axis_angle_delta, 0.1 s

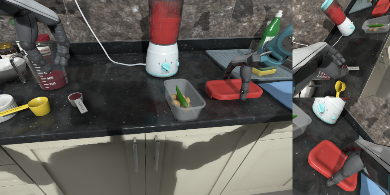R 624 -350 951, 2 0 -100, 100 -1 3, 94, tips 16 -9 124, 21 101 126, 4 100 125. L 540 149 1094, 0 0 -100, -91 43 0, 21, tips 15 -29 124, 21 -65 126, 4 -65 125. Camera 226 -10 1220, 80 -9 -59, -11 -99 0

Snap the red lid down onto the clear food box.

right position: 0.0 0.4 3.0; rotation: 0.00 -0.03 -1.00 3.0; gripper: 7.9; thumb: 0.0 2.7 0.3; index: 0.0 -1.7 0.3; middle: 0.0 -1.0 0.0
left position: 0.0 0.0 0.0; gripper: 2.1; thumb: 0.0 0.0 0.0; index: 0.0 0.0 0.0; middle: 0.0 -0.1 0.0
